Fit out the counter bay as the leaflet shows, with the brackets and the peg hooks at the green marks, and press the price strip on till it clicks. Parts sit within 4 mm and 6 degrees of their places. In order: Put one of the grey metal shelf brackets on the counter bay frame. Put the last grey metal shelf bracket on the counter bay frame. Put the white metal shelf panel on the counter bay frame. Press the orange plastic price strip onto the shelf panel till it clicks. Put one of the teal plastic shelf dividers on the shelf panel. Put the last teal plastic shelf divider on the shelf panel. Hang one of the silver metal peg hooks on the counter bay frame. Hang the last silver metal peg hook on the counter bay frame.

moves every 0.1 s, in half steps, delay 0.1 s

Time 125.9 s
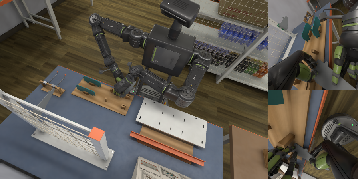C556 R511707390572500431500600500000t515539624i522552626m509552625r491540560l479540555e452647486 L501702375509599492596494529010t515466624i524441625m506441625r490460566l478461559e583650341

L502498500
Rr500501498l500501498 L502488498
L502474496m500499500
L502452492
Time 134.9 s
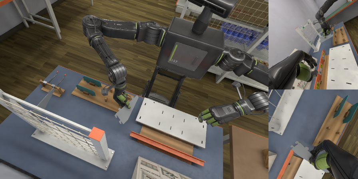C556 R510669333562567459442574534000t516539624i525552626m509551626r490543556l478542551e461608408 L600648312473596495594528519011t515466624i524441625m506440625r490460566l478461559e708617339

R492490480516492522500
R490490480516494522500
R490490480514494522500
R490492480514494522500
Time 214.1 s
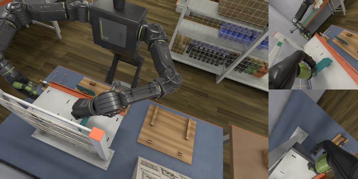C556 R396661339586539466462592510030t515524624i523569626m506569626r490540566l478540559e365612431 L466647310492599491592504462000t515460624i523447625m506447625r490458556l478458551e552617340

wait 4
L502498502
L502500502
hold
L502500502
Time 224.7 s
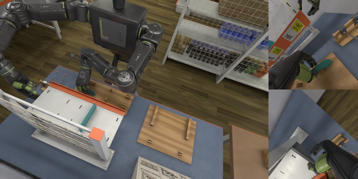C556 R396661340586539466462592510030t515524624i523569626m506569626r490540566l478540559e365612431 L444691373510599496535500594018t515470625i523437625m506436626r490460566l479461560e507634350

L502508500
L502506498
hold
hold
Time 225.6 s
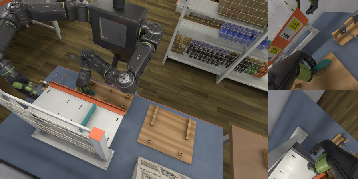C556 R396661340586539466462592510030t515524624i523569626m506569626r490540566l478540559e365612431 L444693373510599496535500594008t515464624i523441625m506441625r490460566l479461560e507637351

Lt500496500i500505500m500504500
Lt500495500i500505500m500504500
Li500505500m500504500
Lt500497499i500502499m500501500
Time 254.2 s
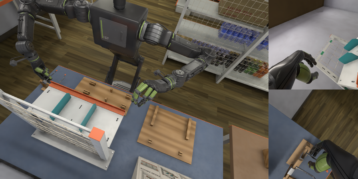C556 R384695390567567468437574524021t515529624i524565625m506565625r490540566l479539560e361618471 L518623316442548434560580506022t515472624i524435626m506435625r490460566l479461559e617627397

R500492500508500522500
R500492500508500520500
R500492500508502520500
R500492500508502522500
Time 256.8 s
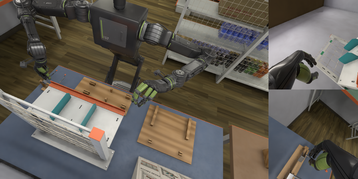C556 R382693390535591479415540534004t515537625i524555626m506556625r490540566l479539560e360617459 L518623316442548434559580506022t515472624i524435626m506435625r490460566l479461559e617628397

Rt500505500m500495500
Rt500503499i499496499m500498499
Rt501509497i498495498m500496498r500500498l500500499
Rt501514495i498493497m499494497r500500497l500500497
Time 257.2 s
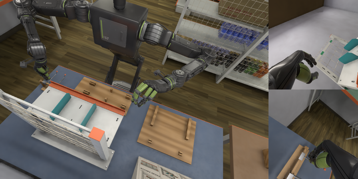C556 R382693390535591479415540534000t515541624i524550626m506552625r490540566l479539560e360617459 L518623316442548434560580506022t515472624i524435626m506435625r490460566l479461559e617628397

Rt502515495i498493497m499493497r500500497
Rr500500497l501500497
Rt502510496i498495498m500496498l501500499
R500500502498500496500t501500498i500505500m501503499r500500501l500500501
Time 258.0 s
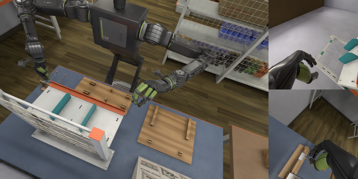C556 R382693391543587476419548533013t515533624i524561625m506562625r490540564l479539558e360617464 L518623316442548434559580506022t515472624i524435626m506435625r490460566l479461559e617628397

R496502504492498478500r500500502
R496502502492500478500l500500501
R496502500492500478500
R496502502490498478500
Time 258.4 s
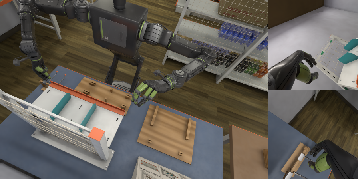C556 R382693391556578472428563529019t515530624i524564625m506563625r490540566l479539559e361618470 L518623316442548434560580506022t515472624i524435626m506435625r490460566l479461559e617628397

R498504502490498480500
R500506500492500480500
R502508498492500480500
R504510498492498480500
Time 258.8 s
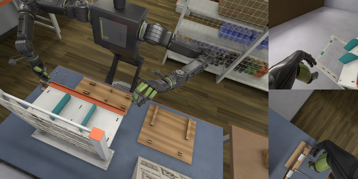C556 R382694390568566468438575524019t515530624i524564625m506563625r490540566l478539560e361618473 L518623316442548434560580506022t515472624i524435626m506435625r490460566l479461559e617628397

R506508498494498482500
R506508500494498484500
R504506500494500486500
R502504500496500490500
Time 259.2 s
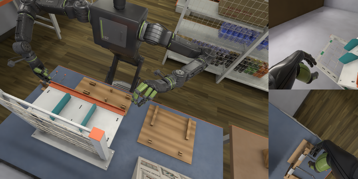C556 R383696390577554466449584519019t515530624i524564625m506563625r490540566l478539560e361619473 L518623316442548434560580506022t515472624i524435626m506435625r490460566l479461559e617628397

R500502498498500494500
hold
hold
hold
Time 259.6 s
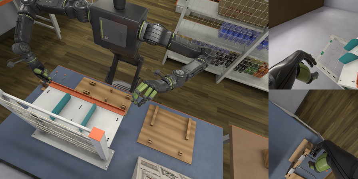C556 R383696389579551465452586518019t515530624i524564625m506563625r490540566l478539560e361619472 L518623316442548434560580506022t515472624i524435626m506435625r490460566l479461559e617628397

Rt500505500i500495500m500495500
hold
Rt500505500i500495500m500495500
Rt500505500i500495500m500495500
Rt500505500i500495500m500495500
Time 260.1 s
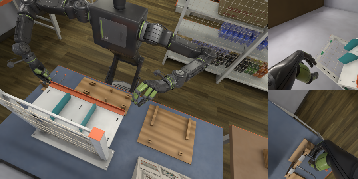C556 R383696389579551465452586518009t515535625i524559625m506558625r490540566l478539560e361619472 L518623316442548434560580506022t515472624i524435626m506435625r490460566l479461559e617628397

Rt500505500i500495500m500495500
Rt500505500i500495500m500495500
Rt500503499i499498499m500499499
Rt501508497i499497498m500497498r500500498l500500498
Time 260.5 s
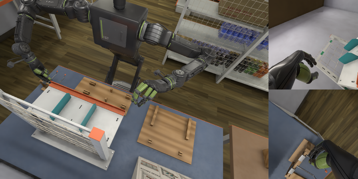C556 R383696390579551465452586518002t515537625i524554626m506554626r490540566l478539560e361619472 L518623316442548434560580506022t515472624i524435626m506435625r490460566l479461559e617628397

Rt501512495i498496498m499496497r500500497l501500497
Rt501511496
Ri499495498m499494497r500500497l501501497
Rm500494497r500500497
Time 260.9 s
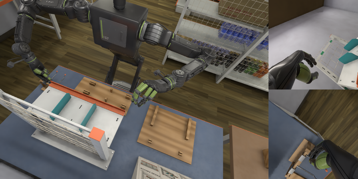C556 R383696389579551465452586518000t515539624i523554625m506554625r490540563l479540556e361619472 L518623316442548434560580506022t515472624i524435626m506435625r490460566l479461559e617628397

Rl500500498
Rr500500497l500500498
R502498502
R502496502r500501497l500501498
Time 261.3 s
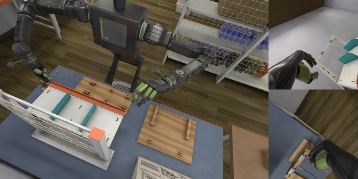C556 R383696390579551465452586518000t515539624i524554625m506554625r491540559l479540554e361619472 L518623316442548434560580506022t515472624i524435626m506435625r490460566l479461559e617628397

hold
R502494500
R500494500r499501498l500501498
hold
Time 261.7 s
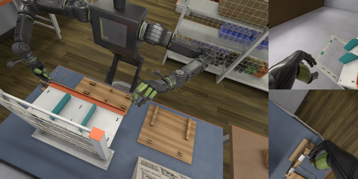C556 R384695390579551465452586518000t515539624i524554625m506554625r491541558l479541552e361619473 L518623316442548434560580506022t515472624i524435626m506435625r490460566l479461559e617628397

hold
Rr500502499
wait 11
R498496502
R496494504
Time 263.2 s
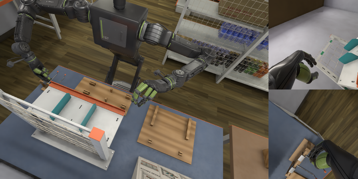C556 R383695390579551465452586518000t515543623i523552624m506551624r490543555l478542551e361619473 L518623316442548434560580506022t515472624i524435626m506435625r490460566l479461559e617628397

R492490504
R490484502
R492480502
R496478504
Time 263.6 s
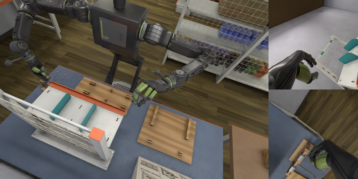C556 R382693390579551465452586518000t515543623i523552624m506551624r490543555l478542551e361619474 L518623316442548434560580506022t515472624i524435626m506435625r490460566l479461559e617628397

R498480504
R498482500
R498484500t500502499i500499500m500499500
R498488500t500500501i500500501m500500501r500499501l500500501
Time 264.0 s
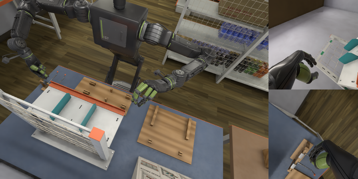C556 R381689390579551465452586518000t515543623i523552624m506551624r490543555l478542551e362618475 L518623316442548434560580506022t515472624i524435626m506435625r490460566l479461559e617628397

R500494500t500500501r500499503l501499502
Rt500501500i500499500r500499503l501499503
Rt500503499i500498499m500498499r500499503
Ri500497499l500499502
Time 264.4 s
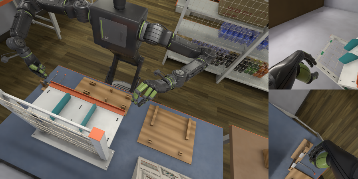C556 R381688390579551465452586518000t515542624i524552625m506552625r490542559l479541554e362618476 L518623316442548434560580506022t515472624i524435626m506435625r490460566l479461559e617628397

Ri499498499
Rt500497501i501506502m499496497
Rt500481503i500523504m498489484r500500501
Rt498460502i496541502m499487467r500500502l501500502
Rt500460500i493541498m500494460r500498503l500500502
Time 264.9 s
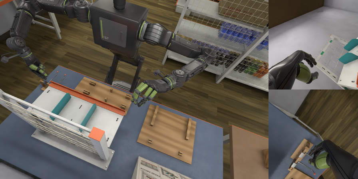C556 R381688390579551465452586518008t515532626i525567628m505543614r490541560l478540555e362618476 L518623316442548434560580506022t515472624i524435626m506435625r490460566l479461559e617628397

Rt501467497i494529495m501503468r500498504
Rt501482497i494515496m501504486l500500502
Rt500488498r500500502
Ri498503499m501501498l500500502
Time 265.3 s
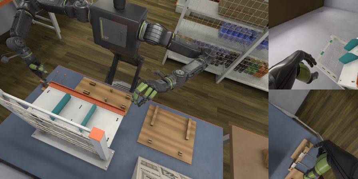C556 R381688390579551465452586518066t515492624i516604624m506542577r490539564l478540557e362618476 L518623316442548434560580506022t515472624i524435626m506435625r490460566l479461559e617628397

Rr500501501
Rt500505501i500497501r500501501l500499502
Rt500516501i500489502l501499501
Rt500515500
Rt500512495i500486496
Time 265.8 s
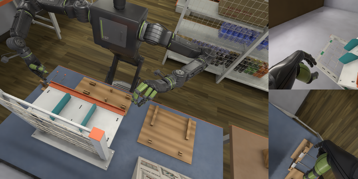C556 R381688390579551465452586518057t515499625i515598626m506543575r490540566l479539560e362618476 L518623316442548434560580506022t515472624i524435626m506435625r490460566l479461559e617628397

Rt500509489i500489492
Rt500511484i500487484
Rt501510487i501489486
Rt499502498i500499499m500500499
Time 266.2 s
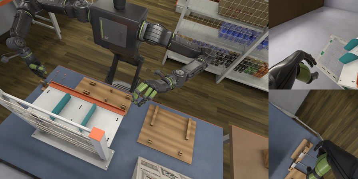C556 R381688390579551465452586518036t516512614i515583617m506543575r490540566l479539560e362618476 L518623316442548434560580506022t515472624i524435626m506435625r490460566l479461559e617628397

Rt500500498i500501499
Rt500503498i500500499
Rt501508496i501495496m500500498r500500499l500500499
Rt500501499i500499497m500501500r499500500l499500500
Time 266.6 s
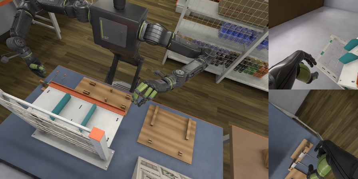C556 R381688390579551465452586518029t516517607i516578610m506543574r490540566l479539560e362618476 L518623316442548434560580506022t515472624i524435626m506435625r490460566l479461559e617628397

Rt500499500i500499498m500500501l500501500
Rt500500499i500498498m500500499r500500499l500500499
Rt500500499i500498500m500500501r500500501l501500500
Ri500499500
Rt500499500m500500501r500500501
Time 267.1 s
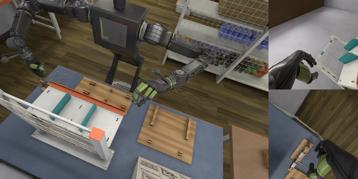C556 R381688390579551465452586518025t516519606i516575608m506544574r490540566l479539559e362618476 L518623316442548434560580506022t515472624i524435626m506435625r490460566l479461559e617628397

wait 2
R502500500t501508500i501491500
R504502500t501511500i501488500
R504506500500498500500i501489500
R504508498i501495500
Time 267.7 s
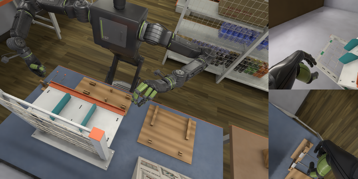C556 R381688390579551465452586518016t517525606i517568608m506543574r490540566l479539559e362618476 L518623316442548434560580506022t515472624i524435626m506435625r490460566l479461559e617628397

R504510498500498498500t501504500i501497500
R504510498t500495500i501498499m500500499r500500499
R504510498t500498500i500499500m499500500r500500499
R504510498500498500500t500498500r500501500
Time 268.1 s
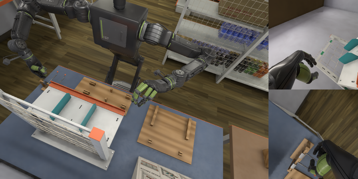C556 R382691390580550467453586517009t517528606i519562607m506543574r490540566l479539559e361619474 L518623316442548434560580506022t515472624i524435626m506435625r490460566l479461559e617627397

R504510498500498498500t500503499i500497499m500500499r500500499l500500499e496498488
R504510498502498498500t500501500i500499500m501500500r500500501l500500501e496494488
R502508498t500502499i500498499m500500499r500500499l500500499
R502508500t500502501i499502501m500500501r500500501l500500501
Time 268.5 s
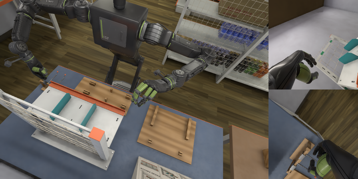C556 R383694389581550468453587517007t517530606i518560607m506543573r490540566l479539559e361618471 L518623316442548434560580506022t515472624i524435626m506435625r490460566l479461559e617628397

R502506500t500502500i500499500r500500499l500500499
R502504500500498500500i500501501r500500501l500500501
R502502500t500501500i500501500
hold
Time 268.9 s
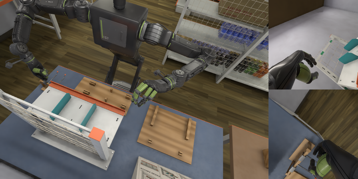C556 R383695389581550469453587517005t517532606i518561608m506543574r490540566l479539559e361618471 L518623316442548434560580506022t515472624i524435626m506435625r490460566l479461559e617628397

hold
hold
R502500500
R504500498
R506502498
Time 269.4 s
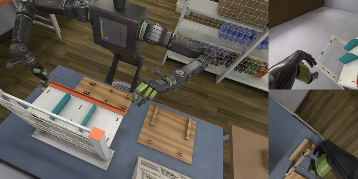C556 R384695389581550469453587517006t517532606i518562608m506543574r490540566l478539560e361618470 L518623316442548434560580506022t515472624i524435626m506435625r490460566l479461559e617627397

R508504498
R510506498
R512506498
R512506498
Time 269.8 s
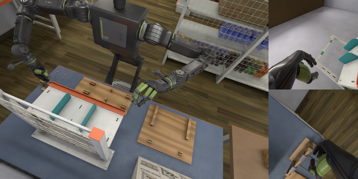C556 R385697388581550469453587517006t517532606i518562608m506543574r490540566l478539560e361619469 L518623316442548434560580506022t515472624i524435626m506435625r490460566l479461559e617627397

R510504498
R508504498
R508504498
R506502498
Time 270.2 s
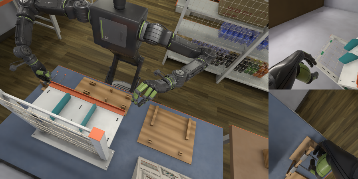C556 R387698388581550469453587517006t517532606i518562608m506543574r490540566l478539560e360619468 L518623316442548434560580506022t515472624i524435626m506435625r490460566l479461559e617627397

hold
hold
Rt500505500i500495500
hold
Ri500495500
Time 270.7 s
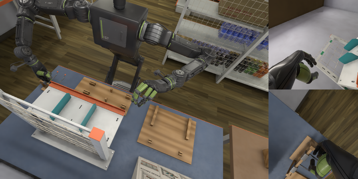C556 R388698387581550469453587517002t517534606i518560608m506543574r490540566l478539560e360619468 L518623316442548434560580506022t515472624i524435626m506435625r490460566l479461559e617627397

Ri500495500
Ri501495500
Rt500501500i501495500
Rt500502500i500499500
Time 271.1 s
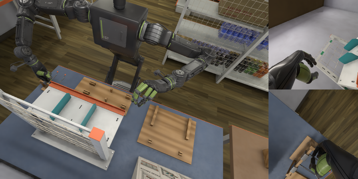C556 R388698387581550469453587517000t517537606i519554608m506543574r490540566l478539560e360619468 L518623316442548434560580506022t515472624i524435626m506435625r490460566l479461559e617627397

Rt500504500
Rt500501499i500498499r500500499
Rt501503498i501495498m500500498r500500497l501500498
Ri501495497m500500497l501500497
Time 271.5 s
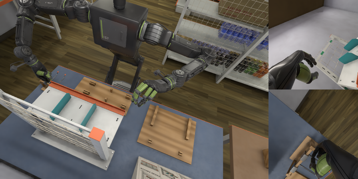C556 R388698388581550469453587517000t517538607i519553608m506543574r490540565l479539559e360619468 L518623316442548434560580506022t515472624i524435626m506435625r490460566l479461559e617628397

Rt501505497i501494497m500500497r500500497
Rm500500497r500500497l501500497
Rm500500497r500500497
Rm500500497r500500497l500500498
